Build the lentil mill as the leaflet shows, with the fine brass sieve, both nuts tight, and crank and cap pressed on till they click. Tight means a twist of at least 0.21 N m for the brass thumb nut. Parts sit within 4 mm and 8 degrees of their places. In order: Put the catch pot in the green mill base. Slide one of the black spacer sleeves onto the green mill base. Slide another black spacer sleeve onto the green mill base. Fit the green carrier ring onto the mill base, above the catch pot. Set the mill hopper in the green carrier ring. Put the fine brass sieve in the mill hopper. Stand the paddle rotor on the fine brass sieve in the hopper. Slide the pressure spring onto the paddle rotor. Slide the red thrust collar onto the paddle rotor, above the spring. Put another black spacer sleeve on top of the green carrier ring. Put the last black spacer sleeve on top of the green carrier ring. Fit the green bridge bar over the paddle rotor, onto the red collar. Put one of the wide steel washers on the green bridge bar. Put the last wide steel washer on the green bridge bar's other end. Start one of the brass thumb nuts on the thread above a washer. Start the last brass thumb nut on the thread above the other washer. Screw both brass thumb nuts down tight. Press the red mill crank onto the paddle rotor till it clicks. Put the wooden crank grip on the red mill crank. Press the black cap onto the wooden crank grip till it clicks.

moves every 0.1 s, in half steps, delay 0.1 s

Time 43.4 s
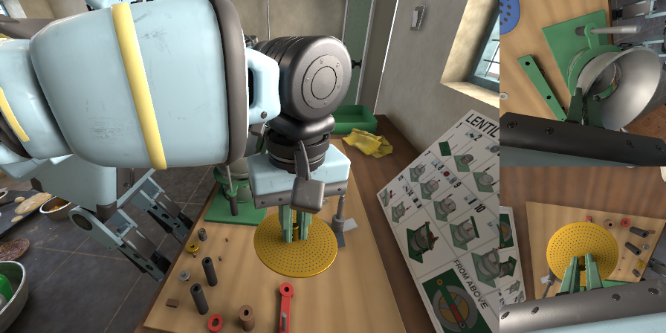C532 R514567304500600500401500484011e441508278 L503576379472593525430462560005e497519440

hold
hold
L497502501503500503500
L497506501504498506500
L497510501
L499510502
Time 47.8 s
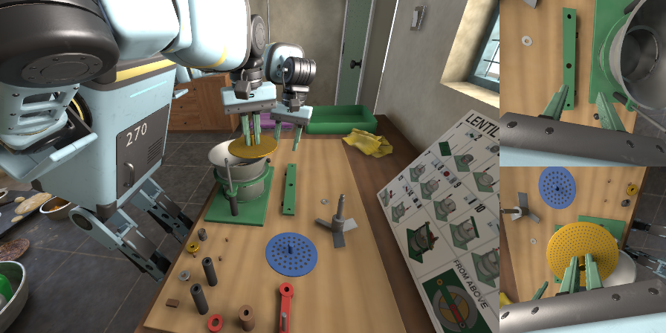C532 R498560371500600500401500484011e460495304 L524584404484598486406489533048e502522482

R465556575e533514553 L524546531487482489500
R472580560e534524551 L516534522492486491500
R480590544 L509520511496492494500
R487586527
R493572517 L500502500
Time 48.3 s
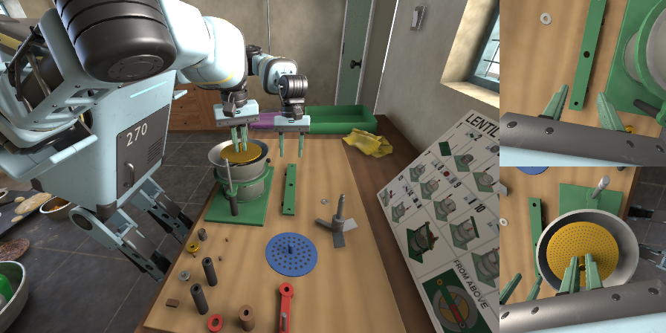C532 R489576390500600500401500484011e469499319 L529595411496597474402500519048e499528494

R496552511 L500500500
R498526506
R499508502
hold
hold
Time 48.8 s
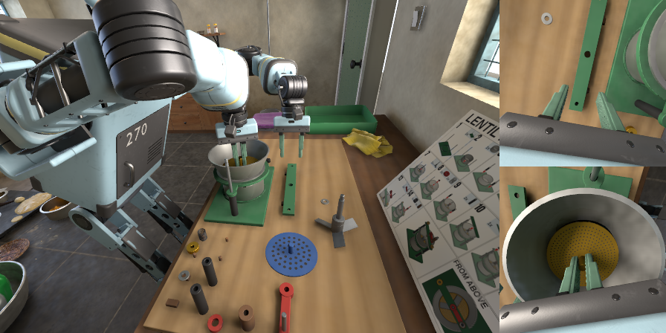C532 R488588393500600501401500484011e473505322 L529595411496597474402501519048e499528494

R500500500
R500504500
R498506499
R498508499
R500508500
R500510500
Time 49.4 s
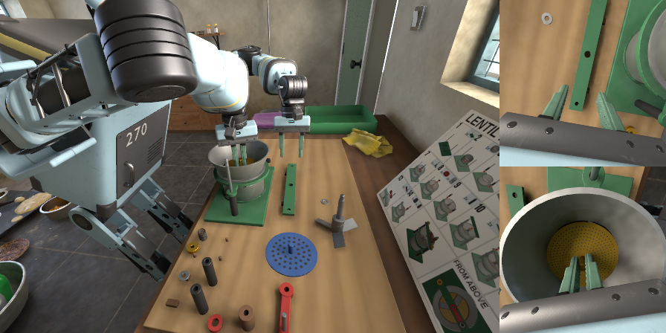C532 R488590393500600501401500484011e473506322 L529595411496597474402501519048e499528494

R500510500
R500510500
R500508500
R500508500
R500508500
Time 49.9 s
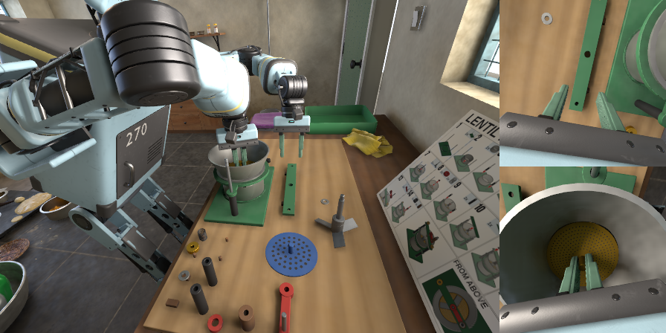C532 R488592393500600500401500484011e473507323 L529595411496597474402501519048e499528494

hold
R500504500
hold
hold
R500500500500500500500
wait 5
R500500500502500501514
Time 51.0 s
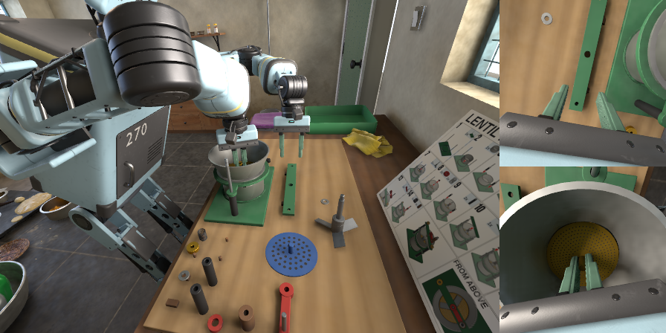C532 R488593393500600500401500484011e474507323 L529595411496597474402501519048e499528494

hold
hold
hold
R500492500
R500474500
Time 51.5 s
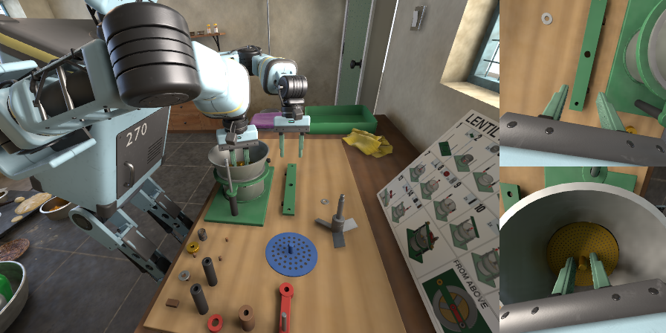C532 R488593393500600501401500484025e474508323 L529595411496597474402501519048e499528494

R506454494
R520438483
R538430472
R552430462
R563440453
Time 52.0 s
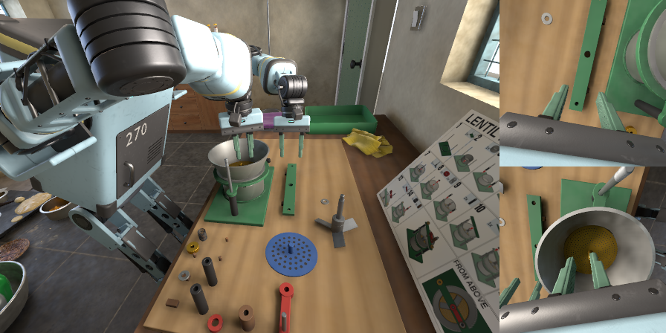C532 R492580389500600501401500484025e470502318 L529595411496597474402501519048e499528494

R572456445e486490477
R578472439498500499505
R581484438
R580494440
R580500440
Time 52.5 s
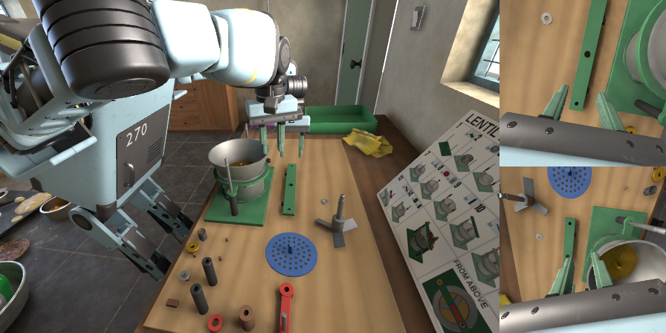C532 R513569373500600500401500484030e468501312 L529595411496597474402501519048e499528494

R581506438
R580514440
R578524441
R575536442
R570544447
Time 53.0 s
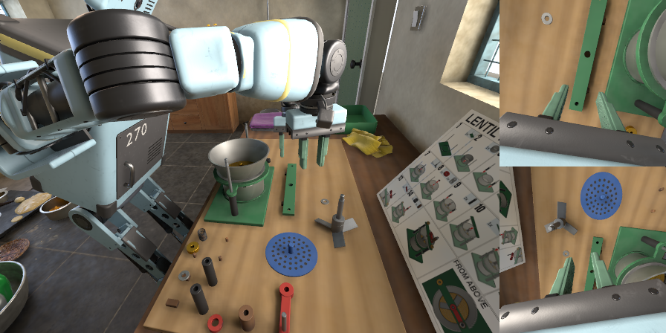C532 R534573357500600500401500484030e470509313 L529595411496597474402501519048e499528494

R560548458
R548544467
R532534479
R519520487
hold
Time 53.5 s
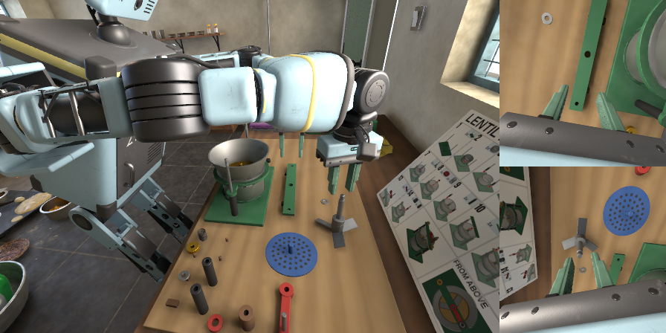C532 R547583347500600500401500484030e475520320 L529595411496597474402501519048e499528494

hold
hold
R502516501
R502532501
R500546500
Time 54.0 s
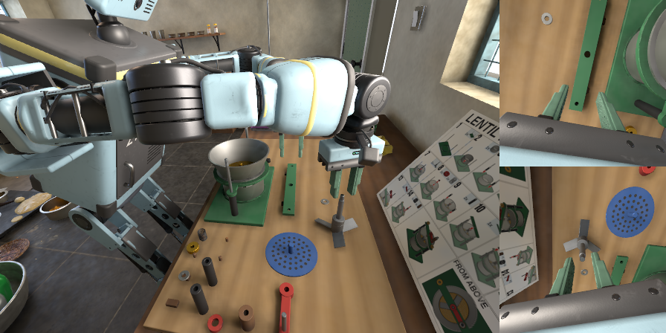C532 R548586347500600500401500484030e475521321 L529595411496597474402501519048e499528494

R502550501e502518507
R501554503
R501550503
R500542500
R500528500
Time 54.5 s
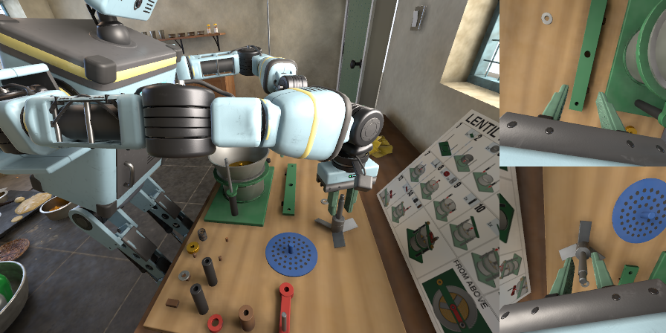C532 R548599347500600500401500484030e476527323 L529595411496597474402501519048e499528494

R500514500
hold
R500500500
R500500500500500500470
hold
hold
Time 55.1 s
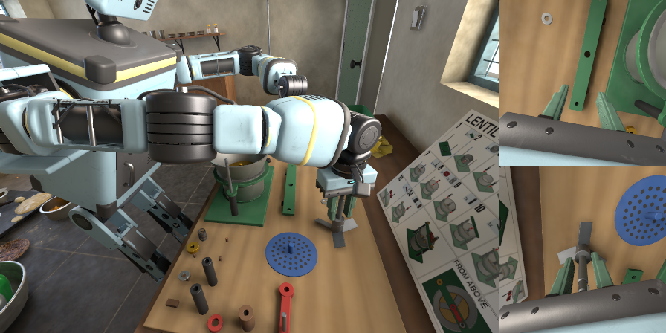C532 R548602347500600500401500484030e477530323 L529595411496597474402501519048e499528494

hold
R500496500
R500480500
R499460502
R491438510
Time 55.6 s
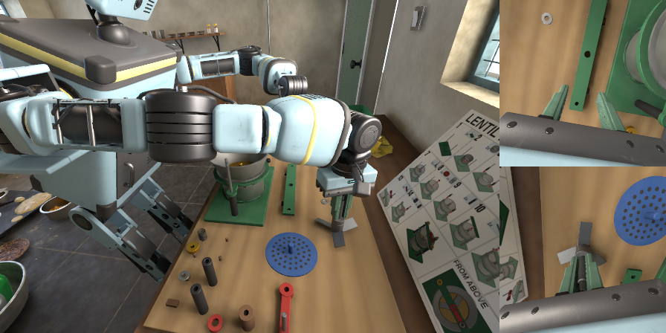C532 R548600347500600500401500484011e476529323 L529595411496597474402501519048e499528494

R477426518
R462418528
R447420540
R441422546
R439424547
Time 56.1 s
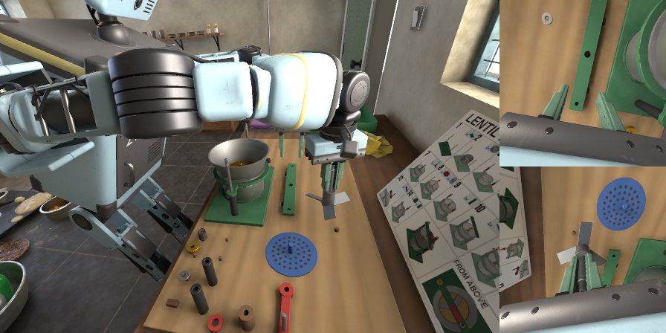C532 R540581353501600500401501484011e473516316 L529595411496597474402501519048e499528494

R435426546
R432430549e478446489
R426442554e480448496
R422454559
R419466562
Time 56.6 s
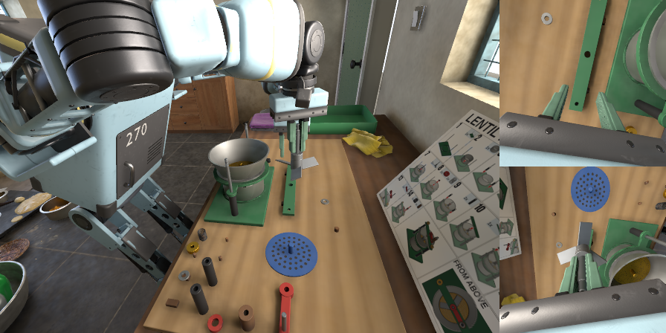C532 R522563366501600500401501484011e468501312 L529595411496597474402501519048e499528494

R416478565
R413488567
R412500566e496474520
R418514560e500480525
R431528551e505492523
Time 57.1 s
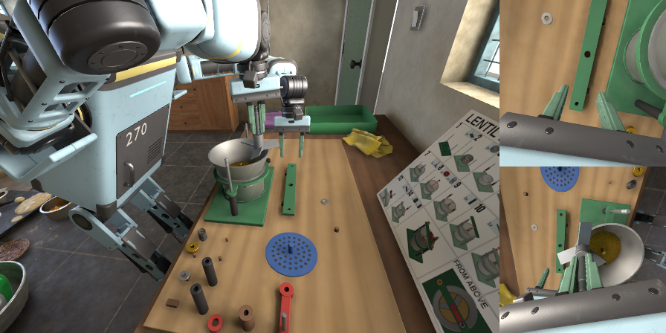C532 R500558383501600500401501484011e465493315 L529595411496597474402500519048e499528494

R447544540e512506523
R466556527e515518518
R483552513e513520511
R494538504e508512507
R497518501e504506501
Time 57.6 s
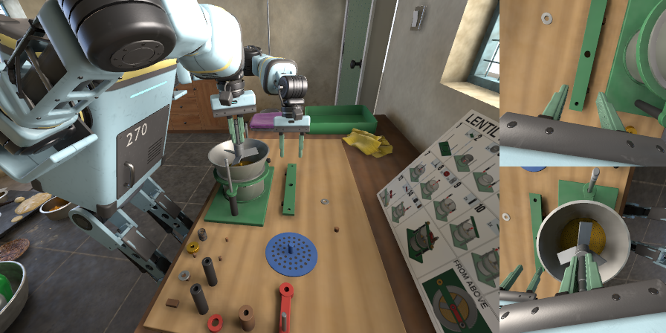C532 R488570393500600500401500484011e468495321 L529595411496597474402501519048e499528494

R500506500
hold
hold
hold
R500502500500502500500
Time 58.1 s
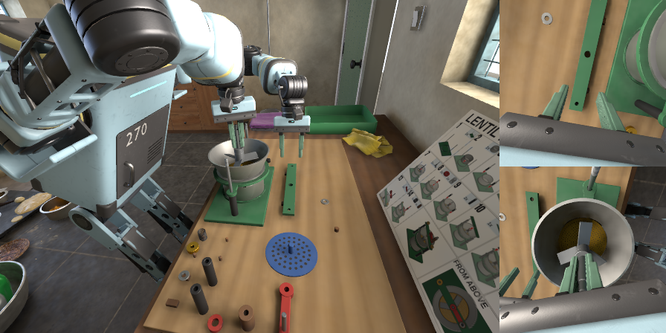C532 R488572393500600500401500484011e469496321 L529595411496597474402501519048e499528494

R501508498
R500510500
R500508500
R500508500
R500508500
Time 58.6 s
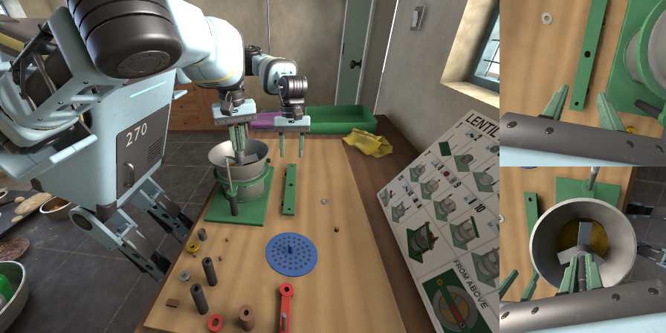C532 R488574393500600500401500485011e469497321 L529595411496597474402501519048e499528494

R499506502
R499506502
hold
hold
hold
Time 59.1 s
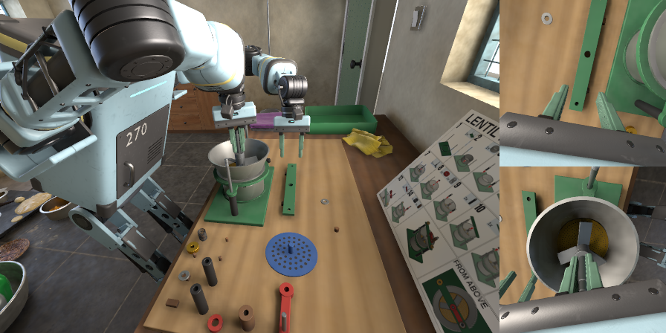C532 R488576393500600500401500485011e470498321 L529595411496597474402501519048e499528494

R500510500
R500522500
R500526500
R502520501498500499514
R500510500
hold
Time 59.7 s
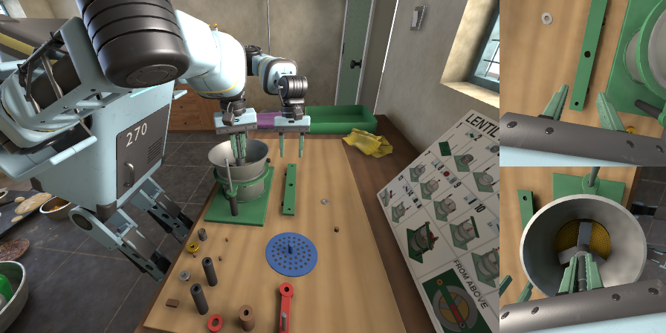C532 R488581393500600499401500485018e471500322 L529595411496597474402501519048e499528494

hold
R500498500
R500482500
R501464496
R505450478
